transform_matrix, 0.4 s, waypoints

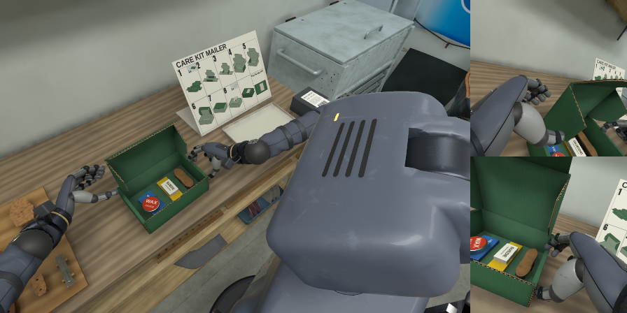R 495 -126 895, 25 41 -88, 96 -2 27, 66, tips 13 9 124, 27 92 125, 6 87 125, -9 41 65, -21 39 58. L 588 130 987, -3 -90 -43, -98 11 -16, 67, tips 15 -4 124, 21 -87 125, 4 -85 125, -12 -85 122, -27 -87 110. Base. Camera 83 173 1578, 42 -47 -78, -72 -70 4
right matrix: -0.088 0.963 0.254 0.495 0.913 -0.024 0.406 -0.126 0.398 0.268 -0.878 0.895; gripper: 0.066; thumb: 0.013 0.009 0.124; index: 0.027 0.092 0.125; middle: 0.006 0.087 0.125; ring: -0.009 0.041 0.065; little: -0.021 0.039 0.058
left matrix: -0.189 -0.981 -0.033 0.588 -0.422 0.111 -0.900 0.130 0.887 -0.156 -0.435 0.987; gripper: 0.067; thumb: 0.015 -0.004 0.124; index: 0.021 -0.087 0.125; middle: 0.004 -0.085 0.125; ring: -0.012 -0.085 0.122; little: -0.027 -0.087 0.110
base: 0.000 0.000 0.000

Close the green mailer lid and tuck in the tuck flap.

right matrix: -0.066 0.973 0.221 0.496 0.917 -0.028 0.397 -0.127 0.393 0.229 -0.891 0.884; gripper: 0.065; thumb: 0.016 0.007 0.124; index: 0.024 0.086 0.125; middle: 0.006 0.086 0.126; ring: -0.010 0.041 0.065
left matrix: -0.100 -0.985 0.141 0.595 -0.626 -0.048 -0.778 0.161 0.773 -0.166 -0.612 1.013; gripper: 0.065; thumb: 0.015 -0.007 0.124; middle: 0.004 -0.086 0.125; ring: -0.012 -0.087 0.121; little: -0.027 -0.089 0.110
